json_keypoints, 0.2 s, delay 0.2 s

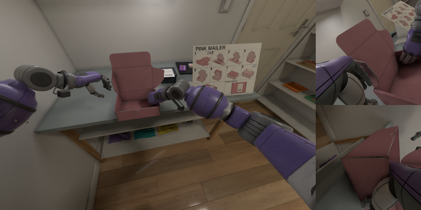R 639 -92 800, 69 -9 -72, 2 99 -11, 3, tips 15 35 124, 20 53 125, 4 53 124, -12 52 121. L 622 151 919, 23 -21 -95, -70 64 -31, 30, tips 15 -24 125, 21 -69 125, 4 -69 125, -12 -70 121. Base. Head -11 46. Camera 186 -16 1231, 69 -14 -72, -20 -98 0
{"right": {"points": [556.6, -80.3, 885.8, 639.1, -103.2, 800.9, 639.7, -79.9, 798.4], "thumb": [14.9, 34.6, 123.7], "index": [19.8, 53.0, 125.0], "middle": [3.6, 52.9, 124.1], "ring": [-11.9, 51.7, 121.5]}, "left": {"points": [594.0, 176.6, 1032.9, 604.2, 167.3, 911.0, 639.1, 135.0, 926.7], "thumb": [15.2, -24.2, 124.5], "index": [20.9, -69.2, 125.1], "middle": [4.1, -69.4, 125.1], "ring": [-12.3, -69.6, 121.3]}, "base": [0.0, 0.0, 0.000], "head": [-0.200, 0.798]}

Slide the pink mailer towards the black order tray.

{"right": {"points": [557.0, -82.3, 873.8, 639.2, -103.8, 788.5, 639.6, -83.9, 786.2], "thumb": [19.7, 67.5, 107.7], "index": [19.4, 34.0, 115.7], "middle": [4.4, 46.0, 120.2], "ring": [-11.6, 47.7, 119.6]}, "left": {"points": [571.9, 172.1, 1018.8, 588.6, 166.1, 897.4, 617.6, 128.4, 913.7], "thumb": [15.0, -23.8, 124.5], "index": [21.0, -69.2, 125.6], "middle": [4.1, -69.6, 125.2], "ring": [-12.3, -69.0, 121.5]}, "base": [0.2, 0.0, 0.000]}
